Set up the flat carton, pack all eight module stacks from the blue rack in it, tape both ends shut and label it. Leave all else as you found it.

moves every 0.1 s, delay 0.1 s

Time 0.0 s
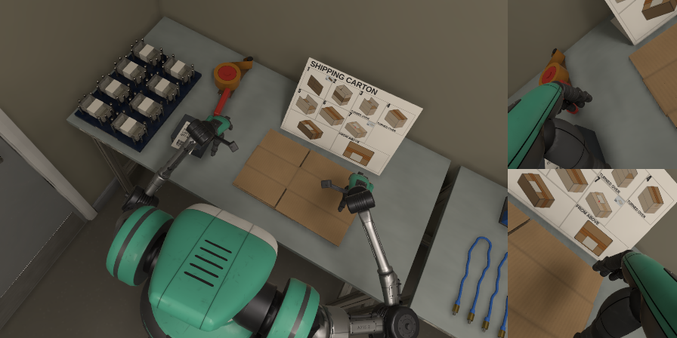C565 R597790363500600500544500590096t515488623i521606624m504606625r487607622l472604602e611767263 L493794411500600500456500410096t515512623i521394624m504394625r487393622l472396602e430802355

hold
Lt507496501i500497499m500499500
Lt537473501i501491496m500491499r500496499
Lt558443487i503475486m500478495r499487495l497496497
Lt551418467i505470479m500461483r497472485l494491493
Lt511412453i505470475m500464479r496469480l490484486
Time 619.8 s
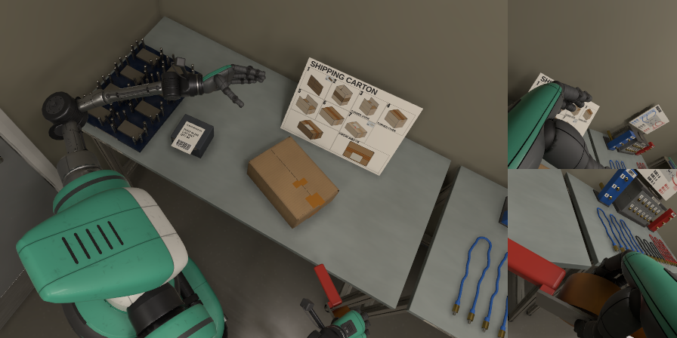C565 R587793267517598507588482545048t514515624i520578626m504579625r488577622l472576609e506780192 L513721413587501450450501413096t515512623i521394624m504394625r488393621l472395602e380749405

R507473520500486498500
R506476521500486498500
R505478522501486499500e519467500
R504478524501485499500
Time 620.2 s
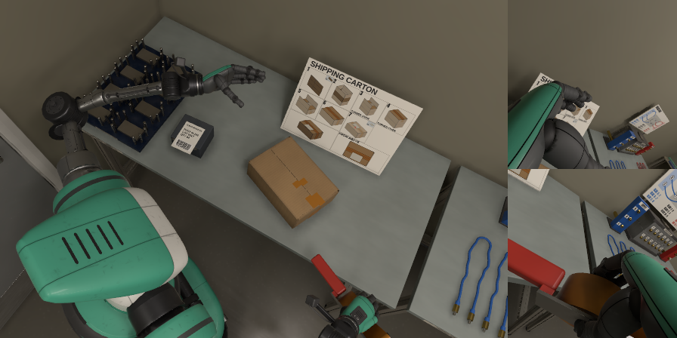C565 R590782276518598509576480562048t515515624i521578626m504579625r488577622l472576609e515769192 L513721413587501450450501413096t515512623i521394624m504394625r488393621l472395602e380749405

R502479525500486499500
R500479523500488499500
R499481522501488500500e504413506
R499481526501488500500
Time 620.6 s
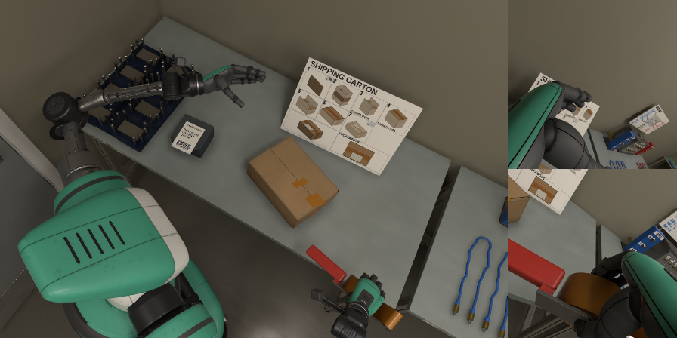C565 R591775286516598512562480576048t515515624i522578626m504579625r488577622l472576609e522746192 L513721413587501450450501413096t515512623i521394624m504394625r488393621l472395602e380750405

R498482532501487500500
R497482534501486499500
R495482533501485499500
R493484532500485500500
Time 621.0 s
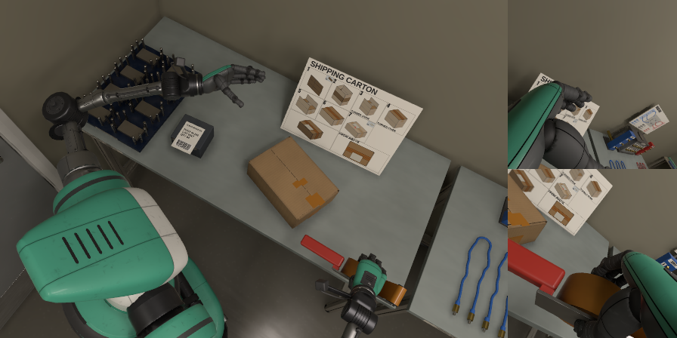C565 R591768296514598515550480585048t515515624i522578626m504579625r488577622l472576609e525722200 L513721413587501450450501413096t515512623i521394624m504394625r488393621l472395602e380749405

R492486531500486500500
R494489531501486500500
R495491531501486499500
R495493532500486499500i499481496l501498500
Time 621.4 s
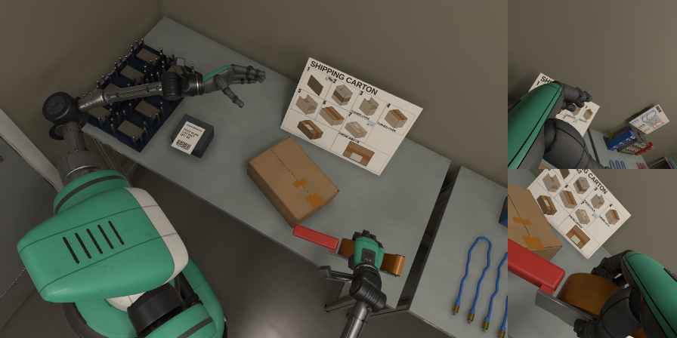C565 R588762311511598518528480594048t515515624i522578626m504579625r488577622l472576609e530717210 L513721413587501450450501413096t515512623i521394624m504394625r488393621l472395602e380749405

R493492534500486499500
R491493534500486500500
R490493534500486500500
R488495534500486499500
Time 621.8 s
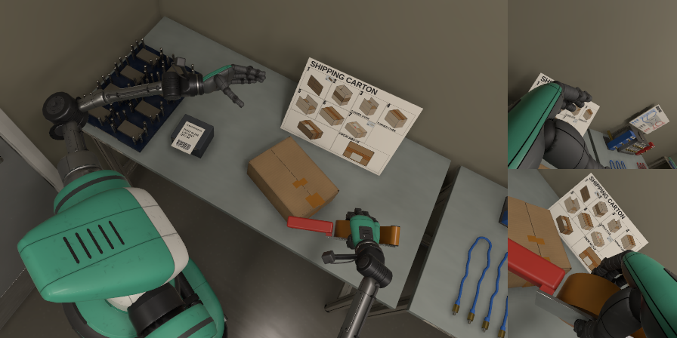C565 R586760323508598519511480597048t515515624i521578626m504579625r488577622l473576609e536715222 L513721413587501450450501413096t515512623i521394624m504394625r488393621l472395602e380749405

R487495534500486499500
R487496535499486499500e510506533
R486496535499486500500
R485497535500486500500
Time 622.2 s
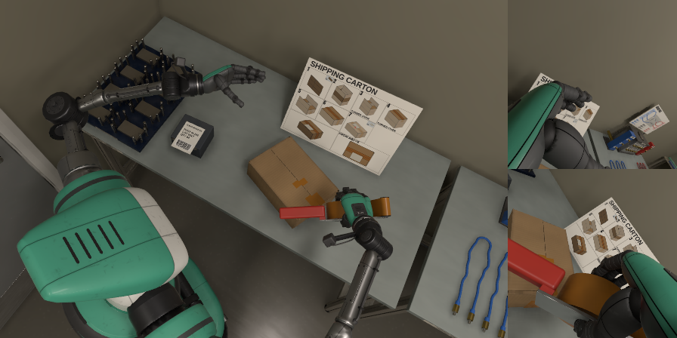C565 R580758340504598519488482598048t515515624i521578626m504579625r488577622l473576609e540716236 L513721413587501450450501413096t515512623i521394624m504394625r488393621l472395602e380749405

R486496531500487499500
R488496524500490499500e503507527
R492497515500494500500
R496499506
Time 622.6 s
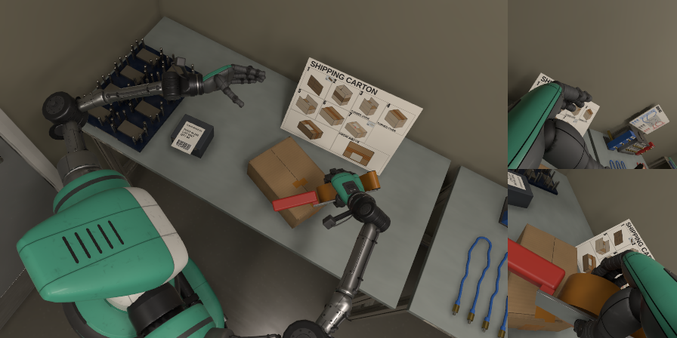C565 R575757353501598518470483594048t515515624i521578626m504579625r488577622l473576609e542719250 L513721413587501450450501413096t515512623i521394624m504394625r488393621l472395602e380749405

hold
hold
R500498499
R500498500
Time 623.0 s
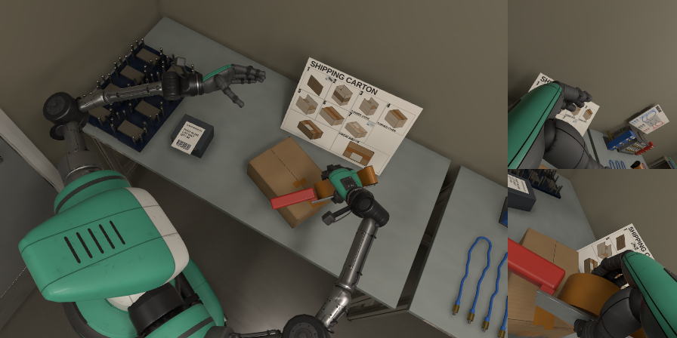C565 R574758354501598518468483593048t515515624i521578626m504579625r488577622l473576609e543720252 L513721413587501450450501413096t515512623i521394624m504394625r488393621l472395602e380750405

hold
hold
hold
R499497499
R499497499
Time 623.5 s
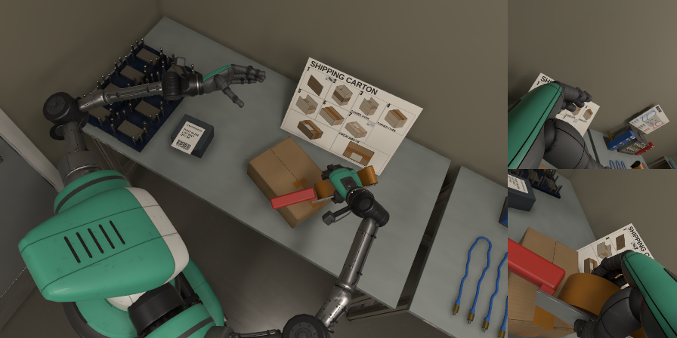C565 R574758354501598518468483593048t515515624i521578626m504579625r488577622l473576609e543720252 L513721413587501450450501413096t515512623i521394624m504394625r488393621l472395602e380750405

hold
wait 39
Rm501495499r500496499l499498500
Lt500497501
Lt499507497
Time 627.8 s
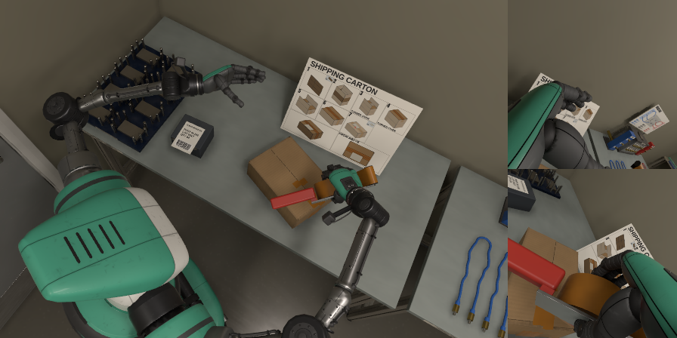C565 R574757354501598519468483593048t515515624i521578626m504579625r488577622l472576609e543720252 L513721413587501450450501413096t515512623i521394624m504394625r488393621l472395602e380750405

Lt498514494
Lt498516493
Lt499512494
Lt499507496
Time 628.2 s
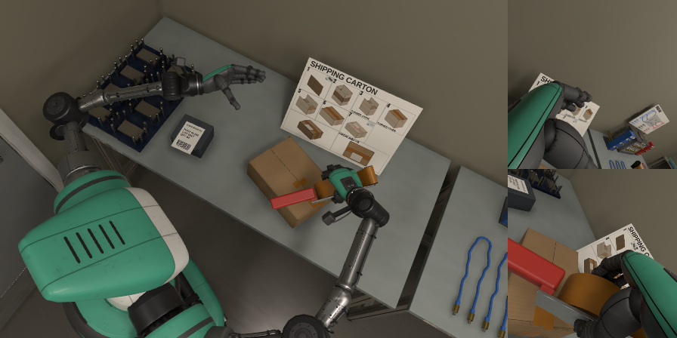C565 R574757354501598519468483593048t515515624i521578626m504579625r488577622l472576609e543720252 L513721413587501450450501413096t514526617i521394624m504394625r488393621l472395602e380750405

hold
Lt500502499
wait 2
Rm500495499l501499500
hold
L498499499
L497498499
hold
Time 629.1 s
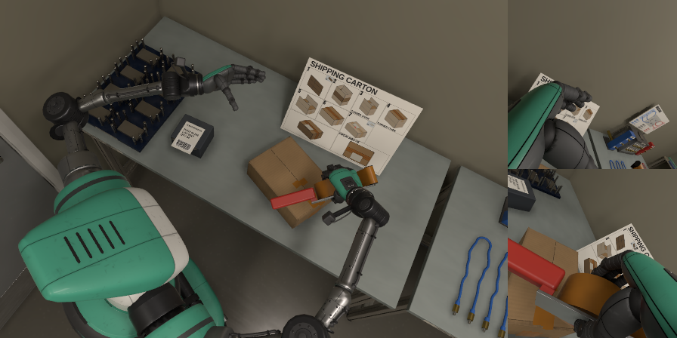C565 R574757354501598519468483593048t515515624i521578626m504579625r488577622l473576609e543720252 L513721413587501450450501413096t514529615i521394624m504394625r488393621l472395602e380750405

hold
hold
L503500494504502500500
L507502488509504500500
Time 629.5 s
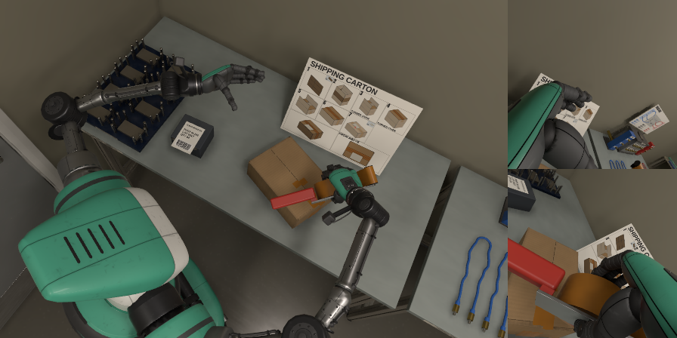C565 R574757354501598519468483593048t515515624i521578626m504579625r488577622l473576609e543720252 L513721413587501450450501413096t514529615i521394624m504394625r488393621l472395602e379749405

L511504482513507501500
L513505479515508501500
L513505477516509500500
L512505477517509500500
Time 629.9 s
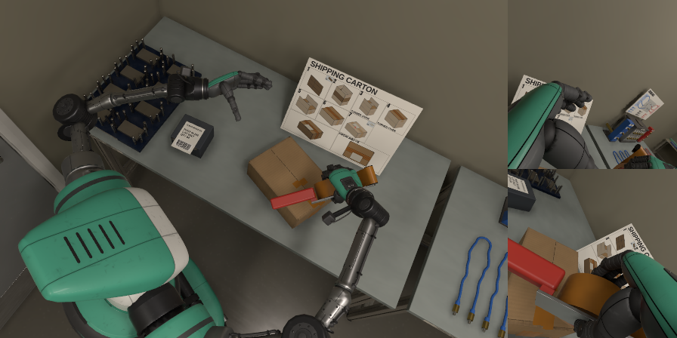C565 R574757354501598518468483593048t515515624i521578626m504579625r488577622l473576609e543720252 L517723406582510444443514419096t514529615i521394624m504394625r488393621l472395602e385754407

L511506479517510500500
L510507480516510500500
L509507480516509500500
L509507480517509500500
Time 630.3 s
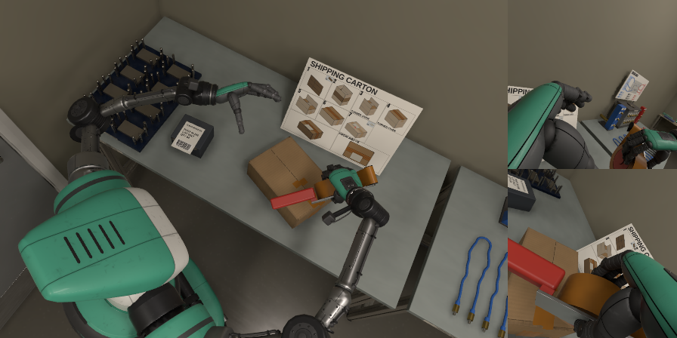C565 R574757354501598518468483593048t515515624i521578626m504579625r488577622l473576609e543720252 L521726397574525437432532433096t514529615i521394624m504394625r488393621l472395602e393760408

R499498499 L509507480517510500500
L509507481516511499500
L509507481515511499500
L508507481515510498500
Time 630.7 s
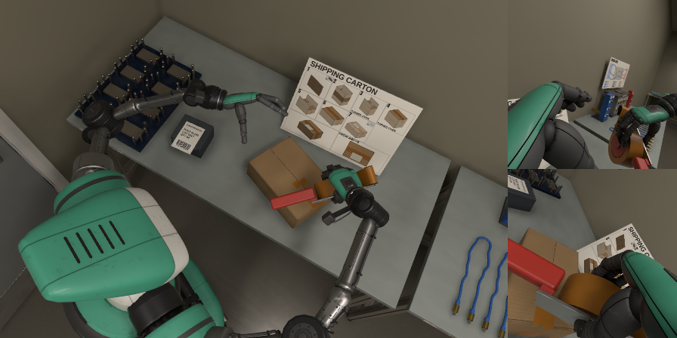C565 R574757354501598518468483593048t515515624i521578626m504579625r488577622l473576609e543720252 L525730389565540435424545453096t514529615i521394624m504394625r488393621l472395602e402765409

L508507481516510498500
L508508481516511498500
L507507482515511498500
L507507482514512498500
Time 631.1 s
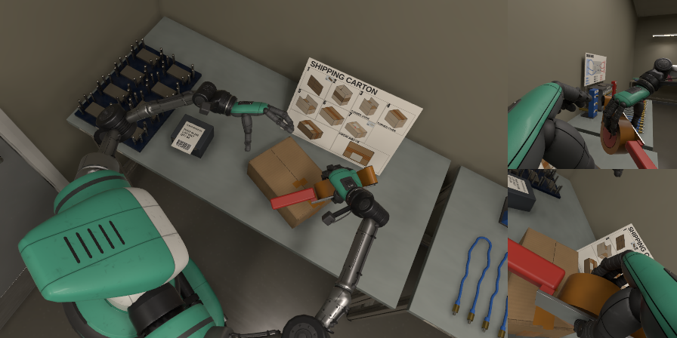C565 R574757354501598518468483593048t515515624i521578626m504579625r488577622l473576609e543720252 L529734380554554436420556480096t514529615i521394624m504394625r488393621l472395602e411768409

L506508483514512498500
L506508483515512497500
L506508483515512497500
L506508483514512497500
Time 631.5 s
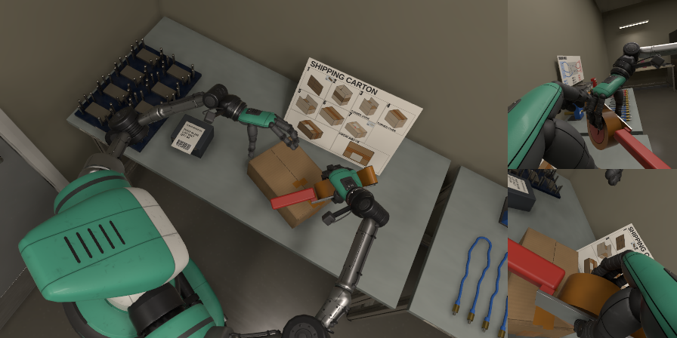C565 R574757354501598518468483593048t515515624i521578626m504579625r488577622l473576609e542720252 L531738373546566440421561506096t514529615i521394624m504394625r488393621l472395602e420770407

L506507483513512497500e518496496
Re501502500 L506507484513512497500
L505507484514512496500
L506509484514513497500
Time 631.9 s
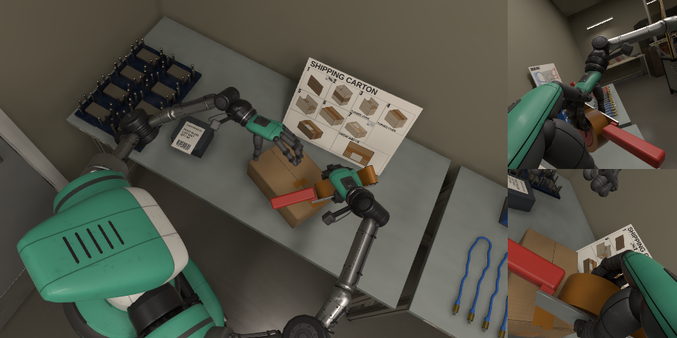C565 R574757354501598519468483593048t515515624i521578626m504579625r488577622l473576609e542719252 L534742366539575446427561531096t514529615i521394624m504394625r488393621l472395602e429769406

L506507484514513497500
L505509484513513497500
L504509484513513496500
L504509485513513496500
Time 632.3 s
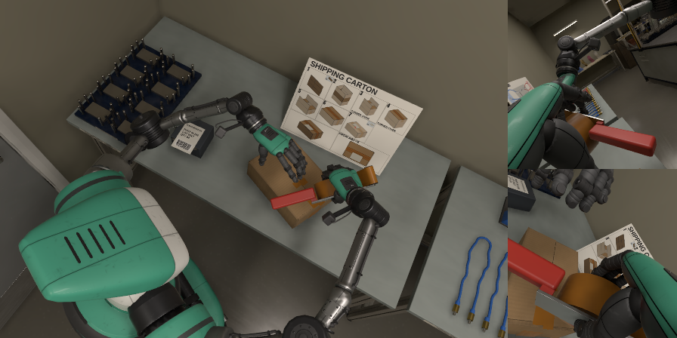C565 R574757354501598519468483593048t515515624i521578626m504579625r488577622l473576609e543720252 L536746360533583455438555556096t514529615i521394624m504394625r488393621l472395602e437767404

L505509486513513496500
L506509486513513497500
L506510486513513497500
L505511487513512497500
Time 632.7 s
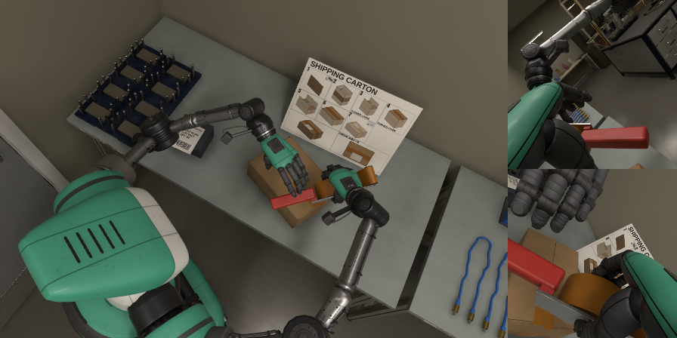C565 R574757354501598518468483593048t515515624i521578626m504579625r488577622l473576609e543720252 L538750355530589465453546576096t514529615i521394624m504394625r488393621l472395602e445765401

L505511488513512497500
L504510489514513496500
L504511489514513496500e513489492
L504511490513513497500
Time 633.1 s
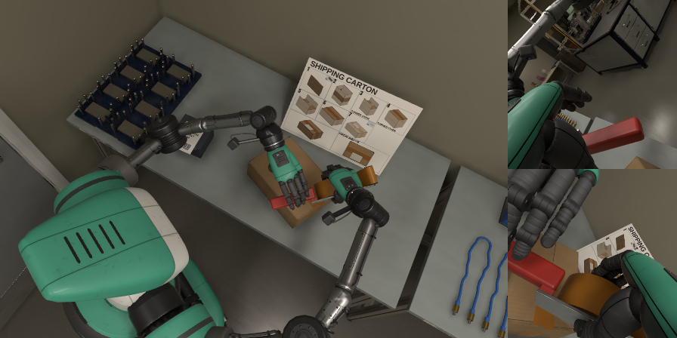C565 R574757354501598518468483593048t515515624i521578626m504579625r488577622l473576609e543720252 L540756351529593477471531590096t514529615i521394624m504394625r488393621l472395602e452762397

L504509492510510498500
L503508494507507498500
L501503497504504499500
hold
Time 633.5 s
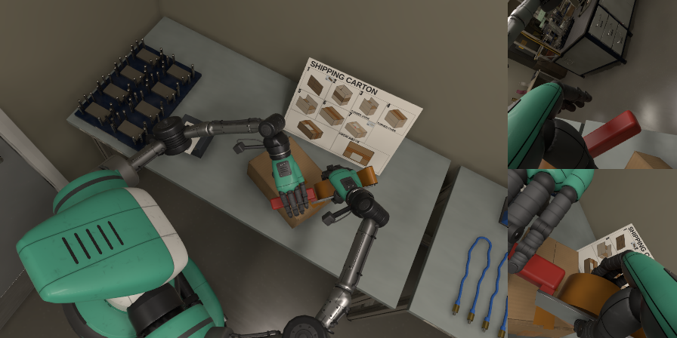C565 R574757354501598518468483593048t515515624i521578626m504579625r488577622l473576609e543720252 L542759348530594486484520597096t514529615i521394624m504394625r488393621l472395602e457759394

hold
hold
L501503499
L503507498
L504512497
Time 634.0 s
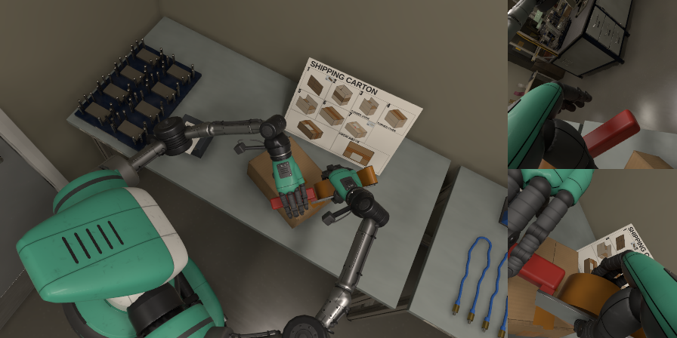C565 R574757354501598519468483593048t515515624i521578626m504579625r488577622l473576609e543720252 L543760348529595486485519597096t514529615i521394624m504394625r488393621l472395602e457759394

L504514497
L503515497
L503514497
L504514497
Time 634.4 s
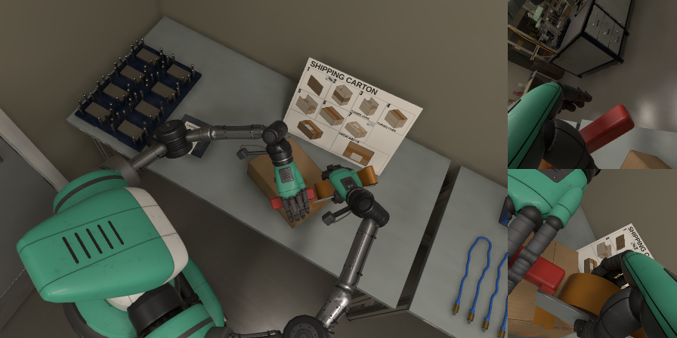C565 R574757354501598519468483593048t515515624i521578626m504579625r488577622l473576609e543720252 L544766347529595486485519597096t514529615i521394624m504394625r488393621l472395602e457761393

L505515498
L504516498
L504516498
L505515498
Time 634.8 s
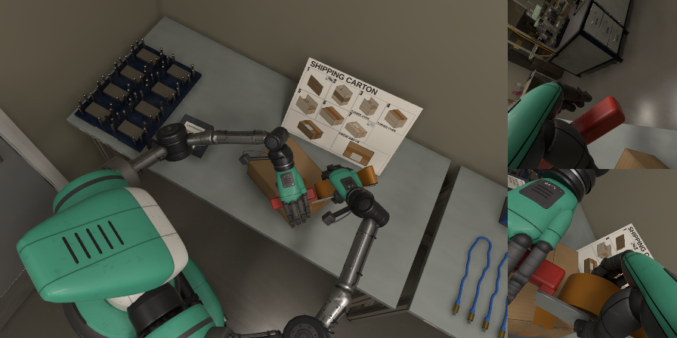C565 R574757354501598519468483593048t515515624i521578626m504579625r488577622l473576609e543720252 L546773346529595486485519597096t514529615i521394624m504394625r488393621l472395602e458764392

L505515498
L503512498
L502509498
hold
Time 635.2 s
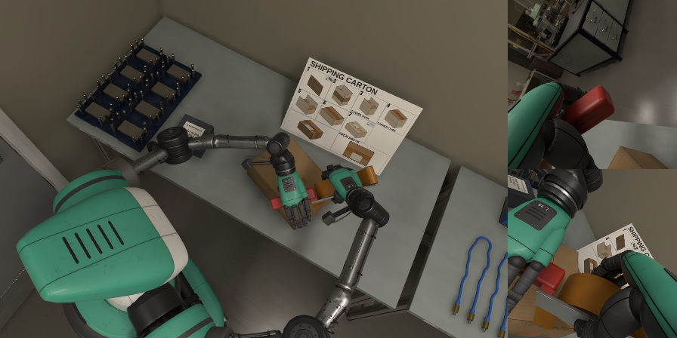C565 R574757354501598519468483593048t515515624i521578626m504579625r488577622l473576609e543720252 L548779345529595486485519597096t514529615i521394624m504394625r488393621l472395602e458767390

hold
L499499500
hold
Lm500507500r500506501l500504503
Ri499481496r501495498l499498500 Li501503501m500513501r499513503l499511505
Li501513504m500513501r498513502l496512506
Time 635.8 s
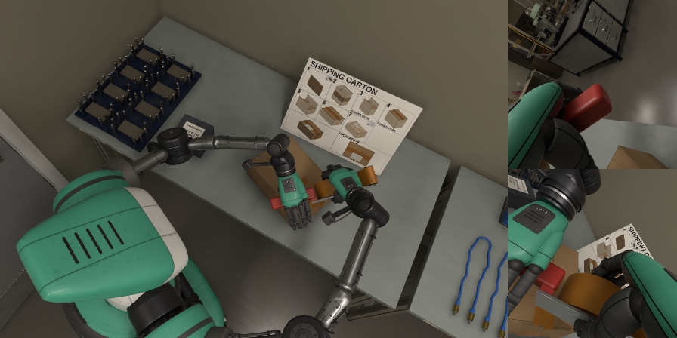C565 R574757354501598519468483593048t515515624i521578626m504579625r488577622l473576609e543720252 L548780345529595486485519597096t514529615i521394624m504394625r488393621l472395602e458767390

Li503513504m498509502r496514502l497512505
Li504514503m500513499r497514501l498512504
Rr500497499l500499500 Li503514502m501513499r499513500l498512503
Li502514501m502513498r501513499l499512502
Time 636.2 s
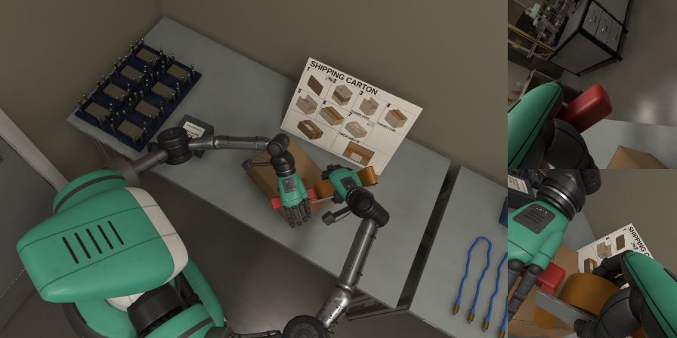C565 R574757354501598519468483593048t515515624i521578626m504579625r488577621l472576609e543720252 L548780345529595486485519597096t514529615i524408628m503410627r484412624l469414610e458767390

Li500514500m501513497r502513498l500512502
Li499514500m500512497r502513498l501512501
Li498513499m500512496r502512497l501512500
Li498513498m500512496r501512496l502512499
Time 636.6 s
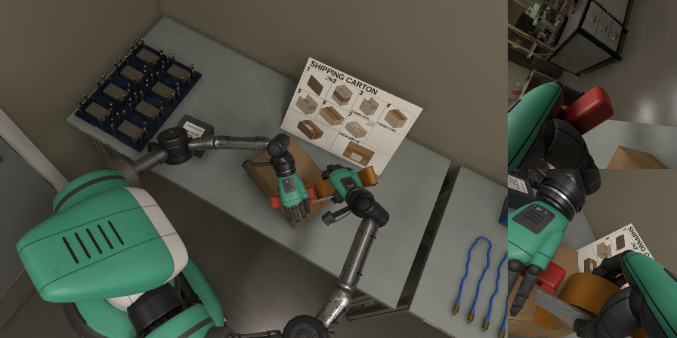C565 R574757354501598519468483593048t515515624i521578626m504579625r488577620l472576609e543720252 L548780345529595486485519597090t514529615i525424629m504426624r485427623l468429613e458767390

Lt500502498i498513497m500511495r501512496l504511499
Lt500503498i498513497m500511495r501511495l506510498
Li498501499m500506501r501506500l500495500
Rt499531492i500480496l501498500 Lt495501499i498509497m500510494r502511494l499495500
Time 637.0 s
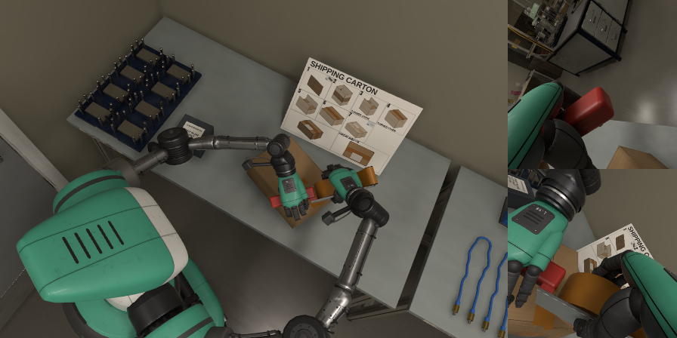C565 R574757354501598519469483593048t516515624i521578626m504579625r488577620l472576609e543720252 L548780345529595486485519597075t514531614i523440627m504441618r487443618l471442612e458767390

Lt492499499i499509496m501510493r502510494
Li499512495m501510493r501510493
Lt501500500i499508496m500509492r501510493l500499500
Lt505500501i499506496m499508492r501509492l500498500
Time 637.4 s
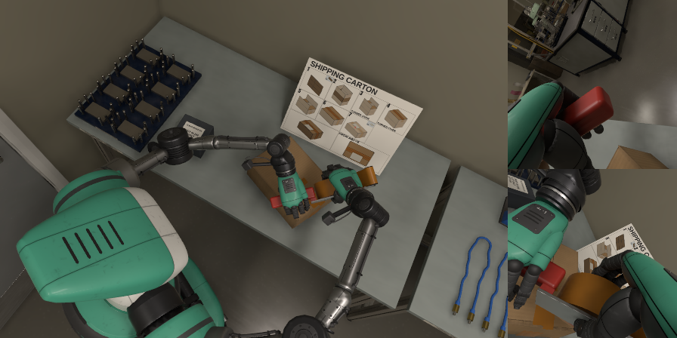C565 R574757354501598519469483593048t515515624i521578626m504579625r488577620l473576609e543720252 L548780345529595486485519597063t507531613i521453622m505454611r489456611l471438612e458767390

Lt506500501i500504497m499508492r501509492l500498500
Li500503497m500507491r501508492l500498500
Li500503497m501507491r501507491l500498500
Li500503497m501506491r501507491l500498500
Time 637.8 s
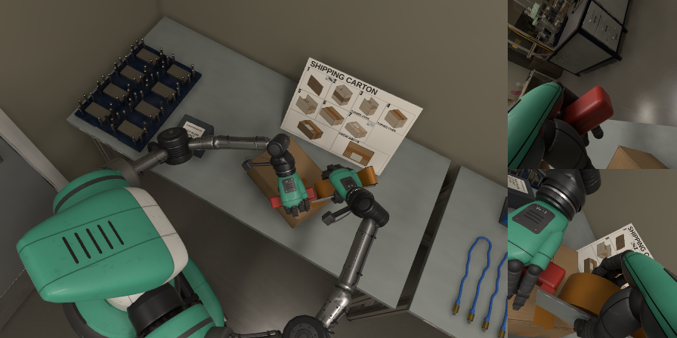C565 R574757354501598519469483593048t515515624i521578626m504579625r488577620l473576609e543720252 L548780345529595486485519597054t513531614i520459618m504464601r490467602l471436612e458767390

Li500503497m501506491r501506491l500498500
Li500503497m500505491r501506491l500498500
R499498500500499500500 Li500502497m500503492r501503492l500498499
Li500502497m500501494r500502494l500498499
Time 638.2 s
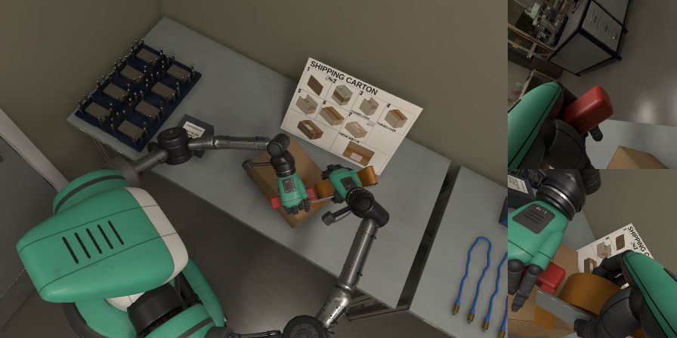C565 R574757354501598519469483593048t515515624i521578626m504579625r488577620l473576609e543720252 L548780345529595486485519597049t513531614i520463614m505471591r492475592l471433612e458767390

Li500502497m500500495r500500496l500498500
Li500499498m500497498r499496500l501502499
Li499501497m500499496r500499496l502511499
Li499502496m500499496r500500495
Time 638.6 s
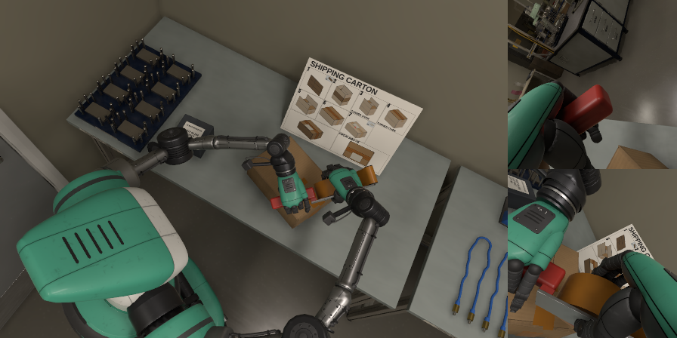C565 R574757354500598518468483593048t515515624i521578626m504579625r488577620l473576609e543720252 L549780345529595486485519597048t513531614i520465609m505471582r492475584l471433611e458767390

Li499503495m500500495r500501494l503511498
Li500503496m500499496r500500495l504510497
Li500502496m500498496r500499496l504510497
Li500502496m500498497r500499496l504510496
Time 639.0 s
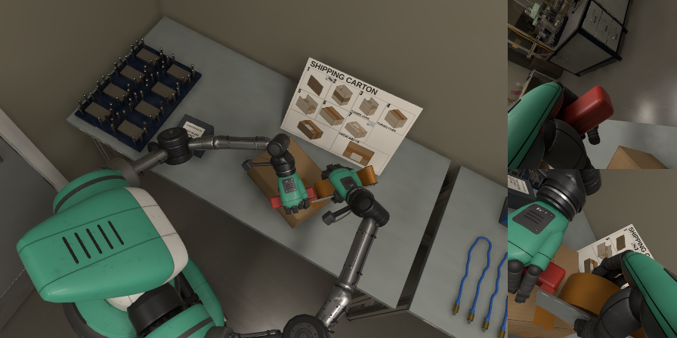C565 R574757354500598518468483593048t515515624i521578626m504579625r488577620l473576609e543720252 L549780345529595486485519597046t513531614i519468604m505470577r492476577l475447609e458767390

Lm500498497r500499497l504509495
Lt496500500i500501497m500498497r500498497l504509495
Li500501497m501498497r500498497l503509494
Lt496500499i500501496m501498496r500498497l503509494
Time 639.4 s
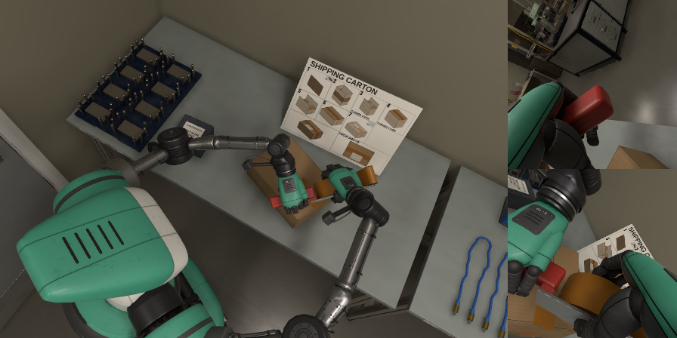C565 R574757354500598518468483593048t515515624i521578626m504579625r488577620l473576609e543720252 L549780345529595486485519597045t511529614i519470600m505468574r492474573l480457604e458767390

Lt494502497r500498497l503507495
Lt496503496i500500496m500498496r500498496
Lt502504498i500499498l501499499
Lt506503499i500500497m499498497r499499496l502504495
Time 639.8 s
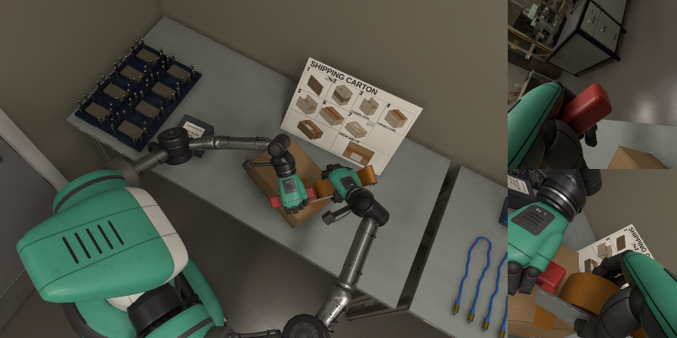C565 R574757355500598518468483593048t515516624i521578626m504579625r488577620l472576609e543720252 L549780345529595487486518597047t506531612i519471595m506468572r492472570l481464599e458767390

Rt499531492m500494499r500497500 Lt506501500i500500496r499499496l503506494
Lt497498501
Lt497495503i500500496l501503498
R500498498500500499500 Lt500494504i500500496
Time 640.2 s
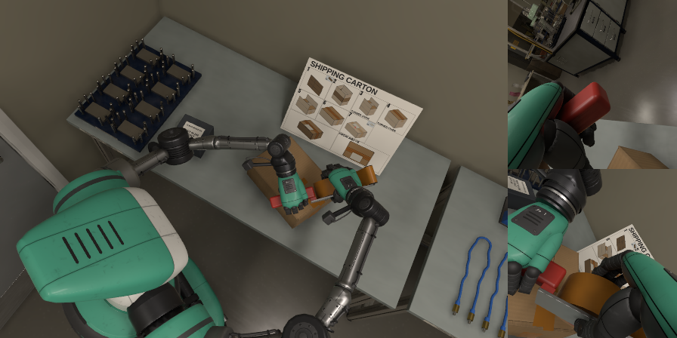C565 R574757355500598518468483593048t515516624i521579626m504579625r488578621l472576609e543720252 L549780345529595487486518597049t511532612i519470591m505467571r491472569l482467595e458767390

Lt500495503i500500496l501501500
Lt500498501i500500496m500499497l501500500
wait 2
Lt488503496i500499497m500497498r500498497l501499498
Li500499497l504505494
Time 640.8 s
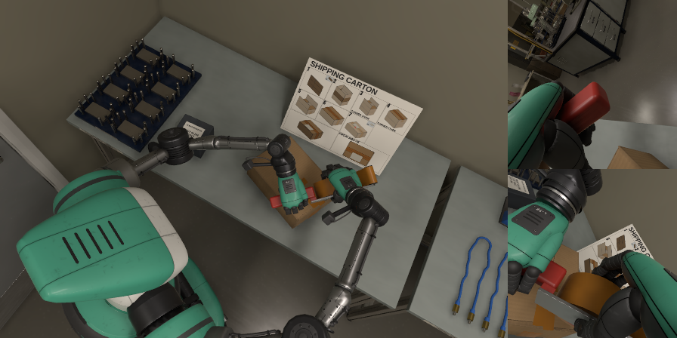C565 R574757354501598518468483593048t515516624i521579626m504579625r488578621l472576609e543720252 L549780345529595487486518597043t509526616i519470585m505467571r491472569l481466596e458767390

Lt489503496i500499497
Lt491502495i500499497
Lt492502494i500499496m500499497l502503498
Lt496503495l501502498
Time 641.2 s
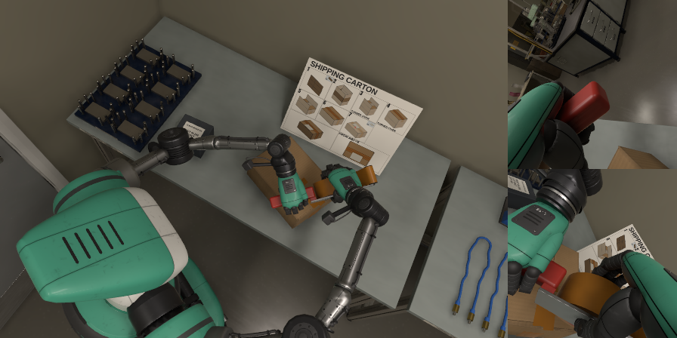C565 R574757354501598518468483593048t515516624i521579626m504579626r488578621l472576609e543720252 L549780345529595487486518597045t496527613i519469581m505466571r491472568l483469593e458767390

Lt505503500i500499496l501501499
hold
hold
Lt509497505i500498497m500498497r500498497l501499499
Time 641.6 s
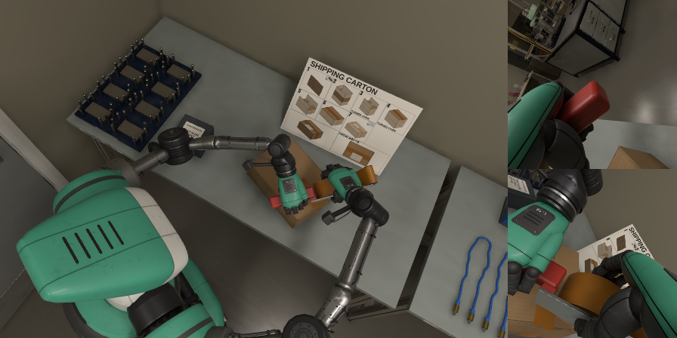C565 R574757354501598518468483593048t515516624i521579626m504579626r488578621l472576609e543720252 L549780345529595487486518597049t497531610i519468576m506466571r491472568l482469593e458767390

Lt509496505l502500498
Lt509496504i500498497
Lt504500500i501498497m500498496l502501498
Lt500501499i501498497
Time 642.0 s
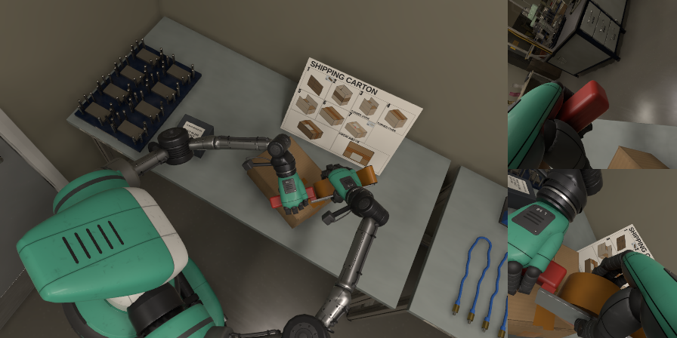C565 R574757354501598518468483593048t515516624i521579626m504579626r488578621l472576609e543720252 L549779345529595487486518597046t505526616i519466573m506465570r492471568l482468593e458767390

Lt492502497i501498497m500499495
Lt489503496i500498497
hold
hold
